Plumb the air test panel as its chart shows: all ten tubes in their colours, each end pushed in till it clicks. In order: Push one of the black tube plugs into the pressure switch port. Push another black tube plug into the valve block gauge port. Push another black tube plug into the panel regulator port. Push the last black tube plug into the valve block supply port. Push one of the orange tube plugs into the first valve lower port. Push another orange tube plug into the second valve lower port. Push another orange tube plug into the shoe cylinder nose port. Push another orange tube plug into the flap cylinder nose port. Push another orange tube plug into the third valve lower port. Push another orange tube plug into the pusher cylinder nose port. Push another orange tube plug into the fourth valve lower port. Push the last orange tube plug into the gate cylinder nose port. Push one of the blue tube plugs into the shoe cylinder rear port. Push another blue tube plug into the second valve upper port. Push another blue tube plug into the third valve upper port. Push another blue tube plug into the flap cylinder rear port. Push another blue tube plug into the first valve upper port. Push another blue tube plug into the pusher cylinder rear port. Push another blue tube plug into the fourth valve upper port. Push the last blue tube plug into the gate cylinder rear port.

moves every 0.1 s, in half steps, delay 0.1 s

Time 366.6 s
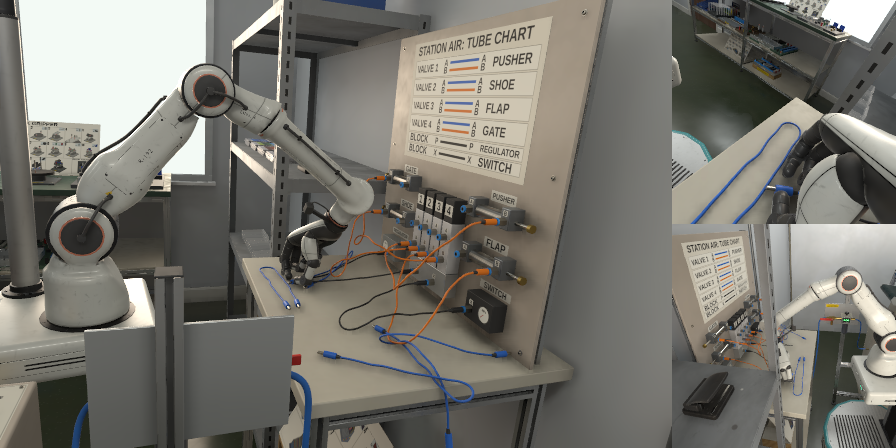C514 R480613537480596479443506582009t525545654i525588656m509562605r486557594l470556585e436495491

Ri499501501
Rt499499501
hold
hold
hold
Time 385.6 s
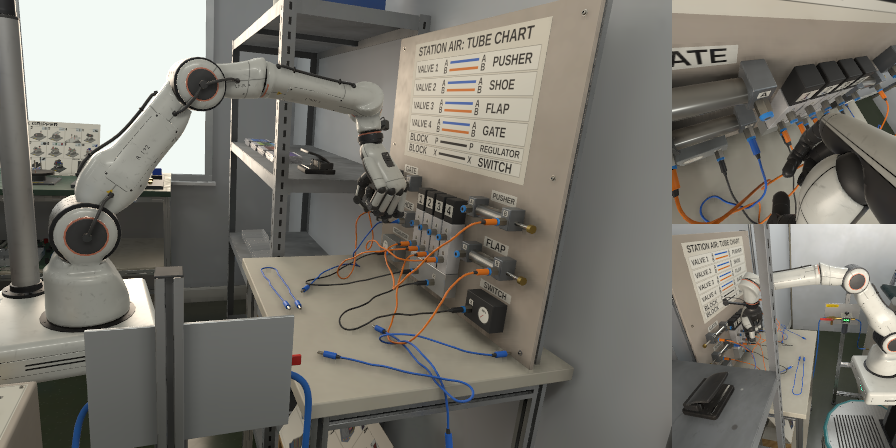C514 R527567549467592522579540453010t524544655i525589657m509562605r486557593l470555585e429492494

R475500473502448512500
R474496471502450512500
R472498470505450513500
R467496470507450512500
R466496468507452512500
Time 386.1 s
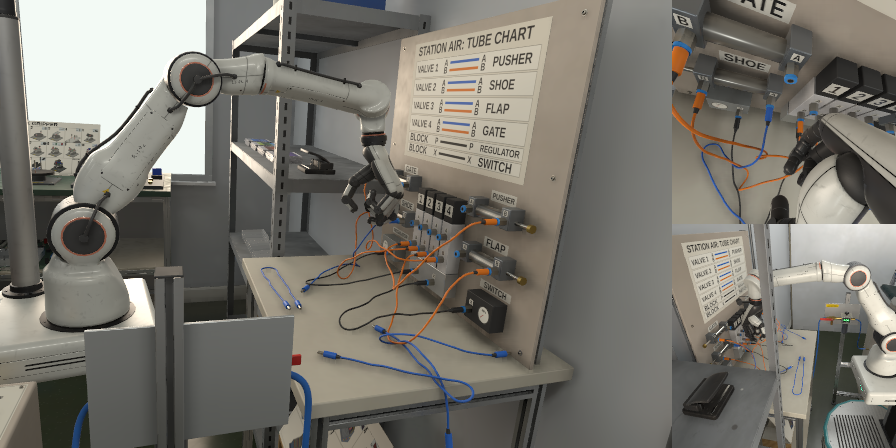C514 R519567541449586504586551497017t524539655i524594657m509562605r486557594l470555585e429490489

R462496467509452512500
R460498468509450514500
R456500470511450513500
R453506471513450512500
R449510472513450512500
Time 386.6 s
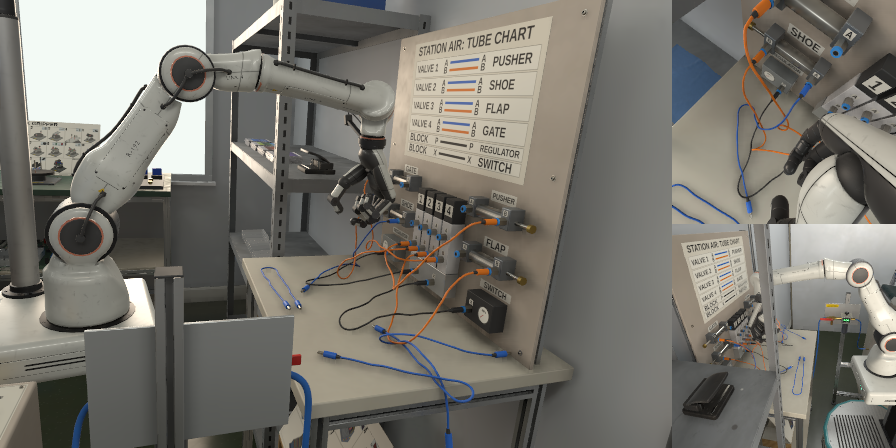C514 R508567532443581485571558541018t524539655i524594657m509562605r486557594l470555585e426487485

R450516474511448511500
R447524478511448511500
R443530481511448511500
R441538480510448509500
R442544482510448509500
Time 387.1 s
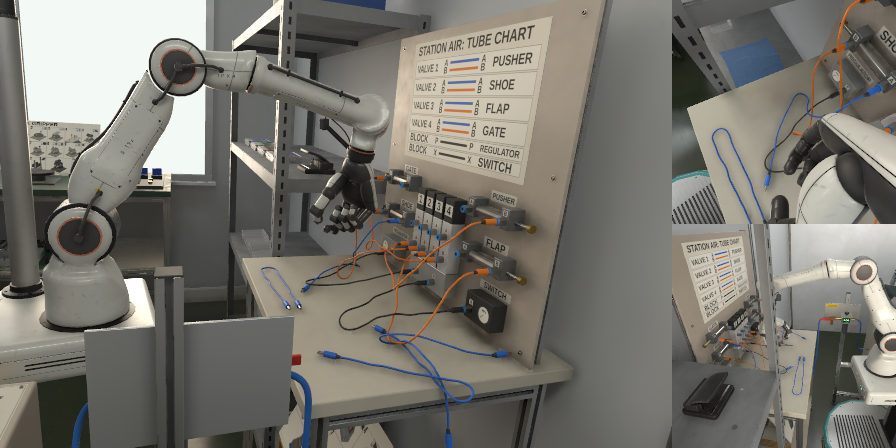C514 R493573524448578466535556575018t524539655i524594657m509562605r486557594l470555585e423485483

R444546483510448509500
R447546484512448508500
R449546485512448508500
R456544485512448508500
R463542488514448510500
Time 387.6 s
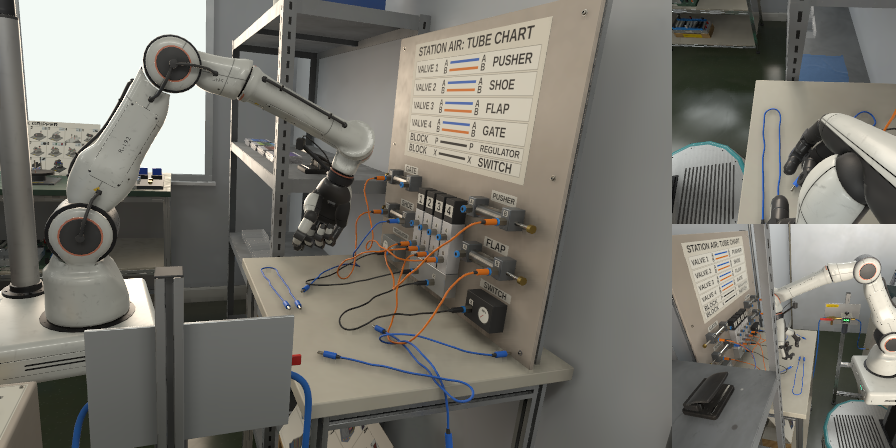C514 R481585520461580453495548587018t524539655i524594657m509562605r486557594l470555585e422485483

R476536492517450511500
R490530497519452510500
R503526503521452511500
R521522509526454512500
R534520515528456511500
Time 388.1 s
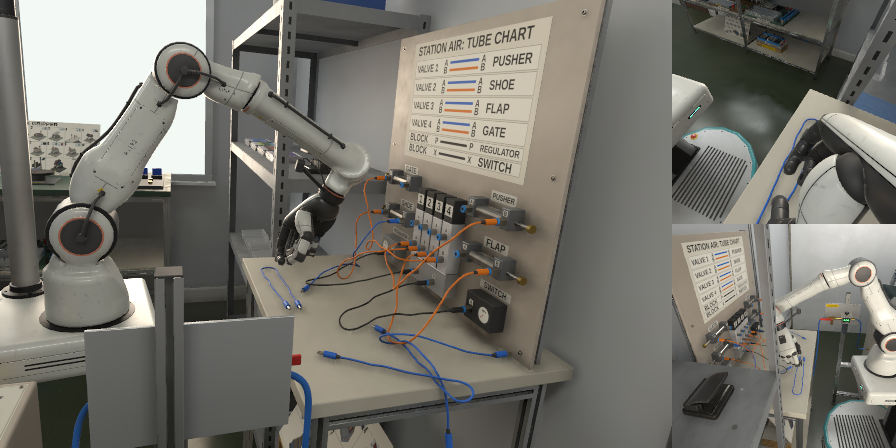C514 R477595518478586453449531580018t524539655i524594657m509562605r486557594l470555585e426488487

R545522522531460509500
R552528525531464509500
R546536521526472507500
R535540514519482504500
R520534507511490500500
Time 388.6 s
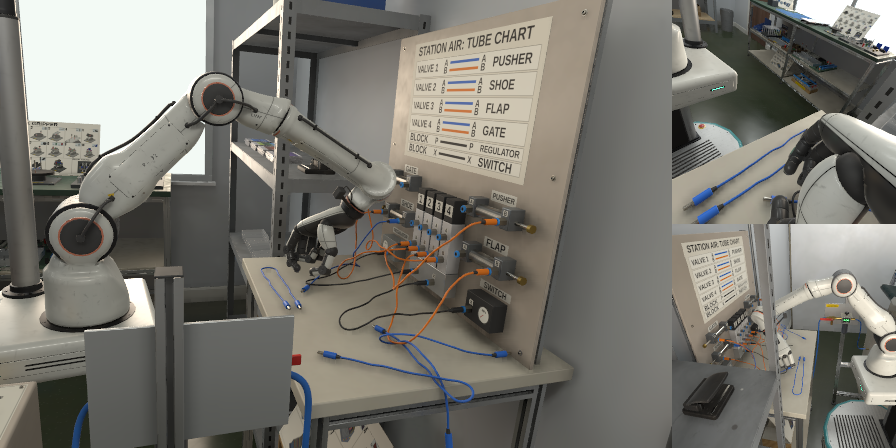C514 R489602526483595473421504561018t524539655i524594657m509562605r486557594l470555585e441500491

R507524502
R500514500501500497500
hold
hold
hold
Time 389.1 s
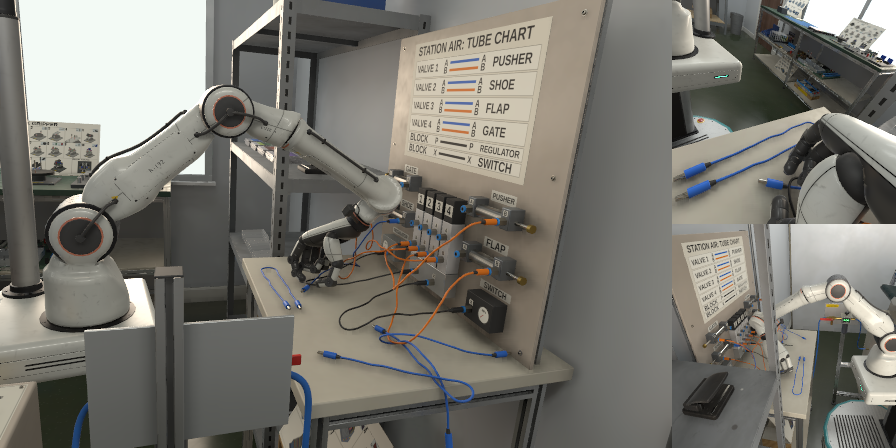C514 R492609527484596477419501558018t524539655i524594657m509562605r486557594l470555585e445504492

Rt500505500i500497500
R495500498t500505499i500498499
R492502497t501509497i501494497m500500497r500500497l500501498
R490502497503500501500t500499500i500499500m500500501r499500500l501500500
R490502497t501502499i501494498m500500499r500500499l500500499
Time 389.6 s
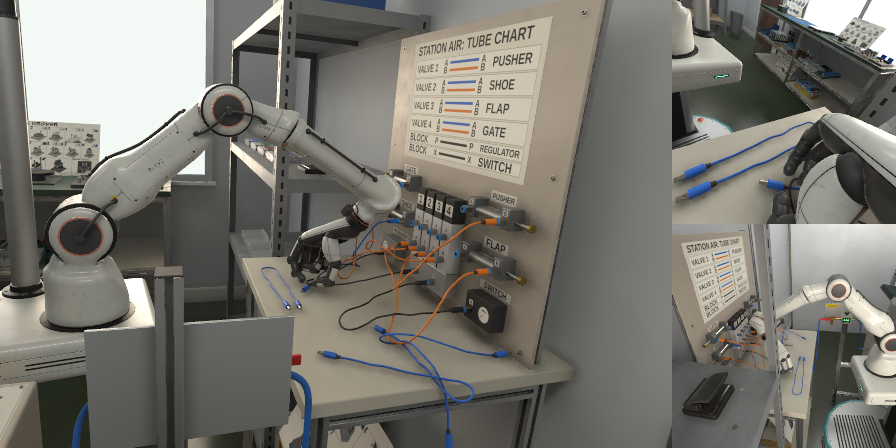C514 R491609527484596477419501558008t524546653i525590655m509562603r486557592l470556583e445503492

R492504497t501508497i502489496m500500496r500501496l500500497
R492504497t500499501i500499501m500501501r500500501l500500501
R495506498t500500501i500500501m500500502r500500502l501500501
R497508499t499495503i499505503m500500503r500500503l500500502
R499508498m500500502l500500501
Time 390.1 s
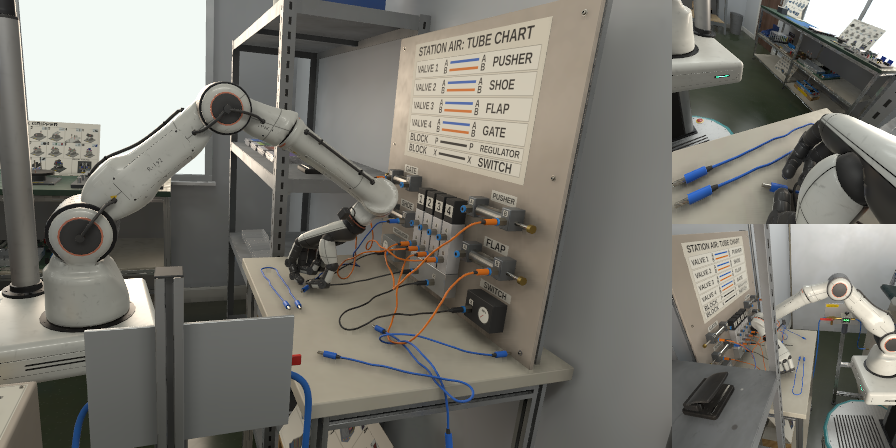C514 R490611527484596478419500558006t525547654i525587656m509561604r486557593l470556584e444503492

R499508498
R497508499t500499500
R497508499
R499498498t500499500
hold
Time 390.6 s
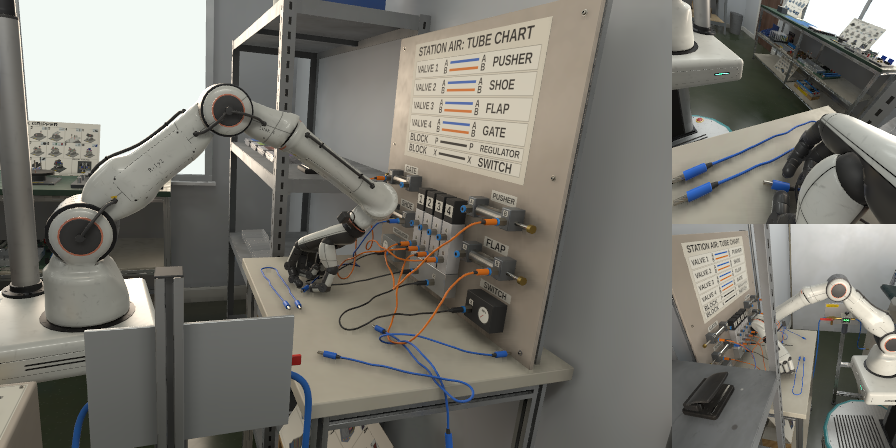C514 R489613527484596478419500558009t524545654i525588656m509561606r486558593l469556585e445503492

hold
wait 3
Rt500504500i500497500
R497498499t500505500i500495500
Ri500495500
Rt500503500i501495500
